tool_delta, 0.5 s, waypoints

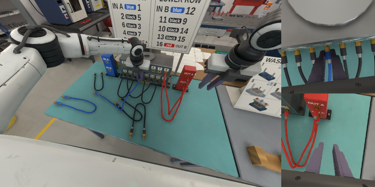R 297 317 293, 8 96 28, 96 0 -28, 25. L -3 443 486, 8 96 28, 96 0 -28, 15. Base. Head 10 52. Camera 1366, 0 79 62, 100 0 0

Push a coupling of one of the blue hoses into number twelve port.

R501500501500500500500 L511501504500502500485 B500500500 E500500
